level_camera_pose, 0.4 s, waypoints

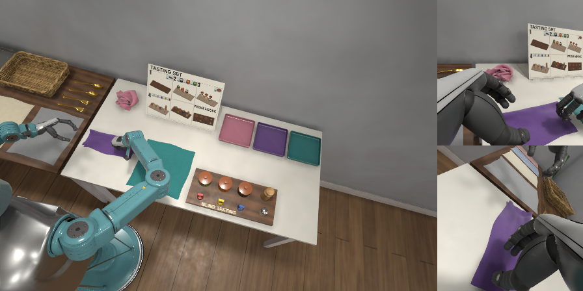R -389 1176 554, -1 100 1, -91 -1 41, 39, tips 15 20 124, 21 74 125, 4 74 125. L -612 1071 579, 74 65 -17, -22 0 -97, 48, tips 15 -15 124, 21 -79 126, 4 -79 126. Base. Camera 2051, 9 89 46, 100 -10 0
R403794388499600501409499541039t500500500i500500500m500500500 L347768395574565483478500403048t500500500i500500500m500500500 B500500500

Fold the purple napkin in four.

R402794387499600501404499528039 L347765392580557482478500402049i500499500m500501500
